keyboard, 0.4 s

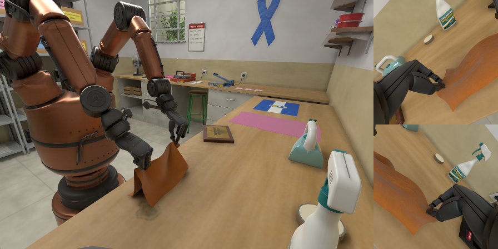R -112 297 427, 6 99 14, 90 1 -44, 0, tips 12 27 104, 15 38 104, 5 38 53, -8 36 47. L -32 295 593, -10 98 -19, -90 0 44, 0, tips 13 -29 105, 15 -41 105, 5 -38 52, -9 -36 47. Camera 1246, 1 36 93, 100 -2 0

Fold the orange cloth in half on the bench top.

R> a45 r23 w52 e3 L> a34 r22 w48 k3 e4 j2
